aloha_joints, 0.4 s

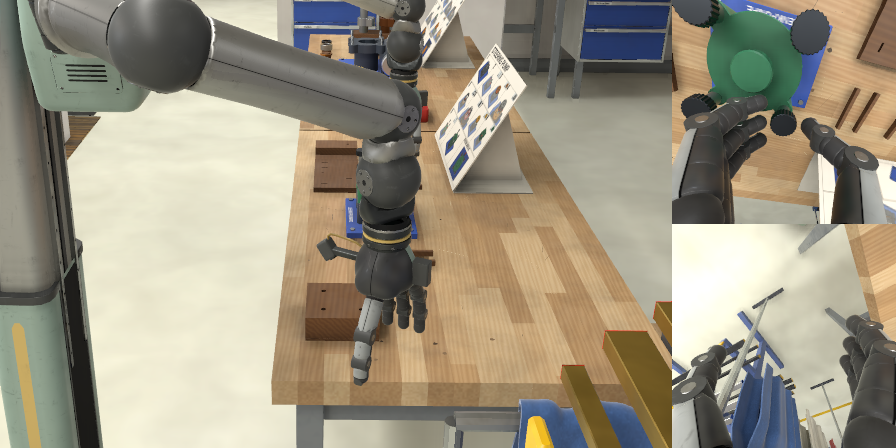R joints 105 66 -124 103 -67 2 61, 477 -413 191, 1 2 -100, 43 90 3, 122, tips 0 -71 144, 23 69 147, 0 69 147, -23 69 147. L joints 81 57 -99 76 -73 -1 29, 550 449 151, 0 0 -100, -16 99 0, 35, tips 0 27 145, 23 -25 146, 0 -26 147, -23 -25 147. Torso joints 918. Base. Camera 415 -1407 806, 0 91 -41, 100 1 1
[1.417, 0.990, -1.723, 1.322, -1.277, -0.015, 0.500, 0.28, 0.000, 0.027, 0.145, 0.023, -0.025, 0.146, 0.000, -0.026, 0.147, -0.023, -0.025, 0.147, 1.824, 1.145, -2.173, 1.790, -1.162, 0.035, 1.062, 0.97, 0.000, -0.071, 0.144, 0.023, 0.069, 0.147, 0.000, 0.069, 0.147, -0.023, 0.069, 0.147, 0.918, 0.000, 0.000, 0.000]

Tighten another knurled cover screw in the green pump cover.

[1.336, 0.995, -1.585, 1.304, -1.334, -0.067, 1.339, 0.28, 0.000, 0.028, 0.145, 0.023, -0.025, 0.146, 0.000, -0.026, 0.147, -0.023, -0.025, 0.147, 1.825, 1.146, -2.172, 1.791, -1.163, 0.035, 1.063, 0.97, 0.000, -0.070, 0.145, 0.023, 0.069, 0.147, 0.000, 0.069, 0.147, -0.023, 0.069, 0.147, 0.918, 0.000, 0.000, 0.000]
